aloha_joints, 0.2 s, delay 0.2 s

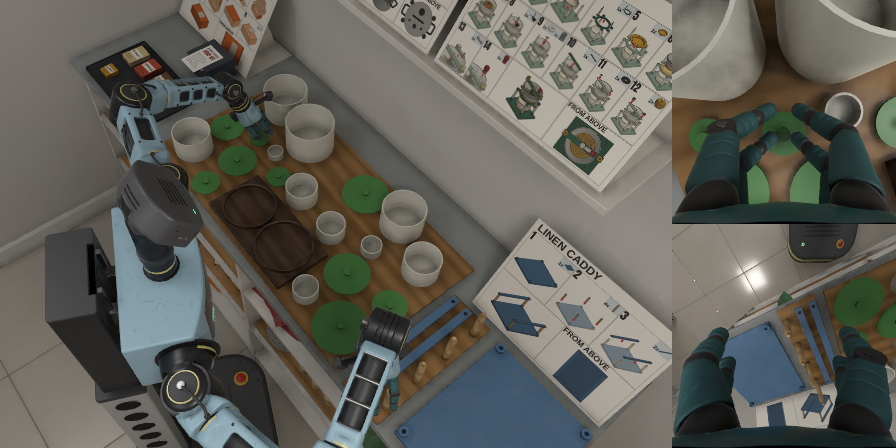R joints 102 61 -81 112 -77 106 143, 420 -248 275, 0 0 -100, 0 100 0, 112, tips 19 -66 131, 19 66 131, -19 66 131, -19 -66 131. L joints 81 108 -105 85 -73 45 -117, 347 652 50, 40 3 -91, 7 -100 0, 15, tips 19 15 131, 19 -15 131, -19 -15 131, -19 15 131. Torso joints 679. Base. Camera 189 -650 1492, 17 53 -83, 97 -25 4
[1.410, 1.885, -1.828, 1.490, -1.280, 0.781, -2.037, 0.13, 0.019, 0.015, 0.131, 0.019, -0.015, 0.131, -0.019, -0.015, 0.131, -0.019, 0.015, 0.131, 1.787, 1.073, -1.411, 1.952, -1.338, 1.854, 2.492, 1.00, 0.019, -0.066, 0.131, 0.019, 0.066, 0.131, -0.019, 0.066, 0.131, -0.019, -0.066, 0.131, 0.679, 0.000, 0.000, 0.000]

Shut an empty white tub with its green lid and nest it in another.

[1.408, 1.876, -1.841, 1.482, -1.272, 0.768, -2.043, 0.12, 0.019, 0.013, 0.131, 0.019, -0.013, 0.131, -0.019, -0.013, 0.131, -0.019, 0.013, 0.131, 1.787, 1.073, -1.411, 1.953, -1.338, 1.854, 2.492, 1.00, 0.019, -0.066, 0.131, 0.019, 0.066, 0.131, -0.019, 0.066, 0.131, -0.019, -0.066, 0.131, 0.679, 0.000, 0.000, 0.000]
